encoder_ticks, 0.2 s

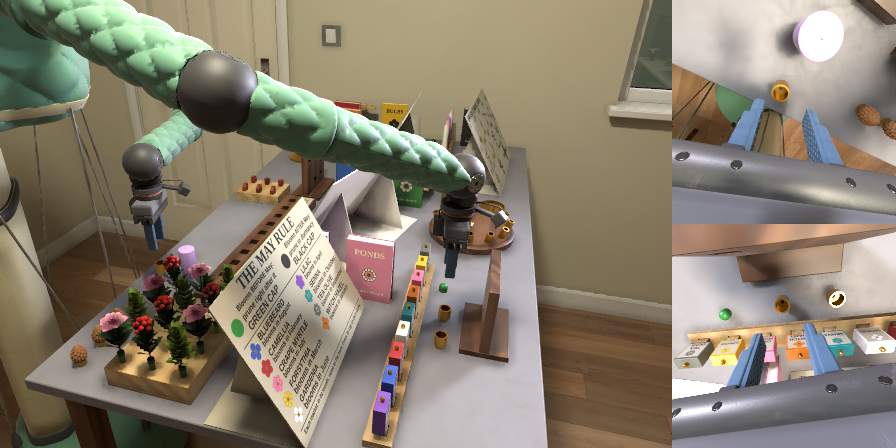R joints 64 59 -87 63 -93 66 -143, 813 -694 149, -1 1 -100, -55 -84 0, 44. L joints 44 2 -106 112 42 -94 -90, 254 -246 104, -1 0 -100, -43 -90 0, 44. Torso joints 936. Base. Camera 208 -1458 750, 36 81 -47, 92 -40 0
2773,2721,1056,2768,990,2801,425,44,2551,2066,837,3321,2520,981,1028,44,936,0,0,2048

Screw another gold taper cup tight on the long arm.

2748,2702,1053,2733,993,2768,343,44,2550,2066,836,3321,2518,984,1028,44,937,0,0,2048
